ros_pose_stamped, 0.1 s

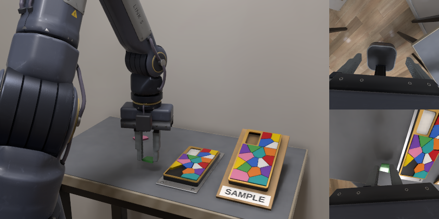R 273 -448 44, 1 0 -100, -51 -86 0, 26. L 446 -7 251, 0 0 -100, 0 -100 0, 110. Base. Camera -485 -191 437, 88 -35 -33, -37 -93 0
right_pose: {position: {x: 0.2732, y: -0.4476, z: 0.0444}, orientation: {x: 0.964, y: -0.266, z: 0.003, w: 0.001}}
right_gripper: {position: 0.0260}
left_pose: {position: {x: 0.4457, y: -0.0075, z: 0.2508}, orientation: {x: -1.000, y: 0.000, z: 0.001, w: 0.001}}
left_gripper: {position: 0.1100}
base: {forward: 0.0000, left: 0.0000, turn_left: 0.000}

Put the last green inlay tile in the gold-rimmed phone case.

right_pose: {position: {x: 0.2649, y: -0.4600, z: 0.0481}, orientation: {x: 0.890, y: -0.457, z: 0.002, w: 0.001}}
right_gripper: {position: 0.0202}
left_pose: {position: {x: 0.4460, y: -0.0073, z: 0.2506}, orientation: {x: -1.000, y: 0.000, z: 0.000, w: 0.000}}
